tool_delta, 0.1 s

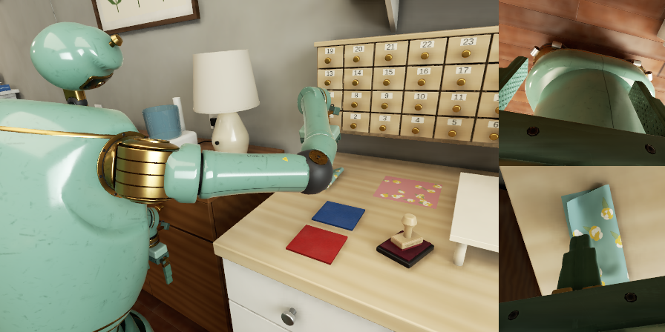R 206 356 886, 20 95 25, 80 -1 -60, 0. L -369 677 793, 0 100 0, 81 0 -58, 110. Camera 1212, -3 37 93, 100 9 0

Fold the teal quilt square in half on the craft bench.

R522506508500517500501 L500500500
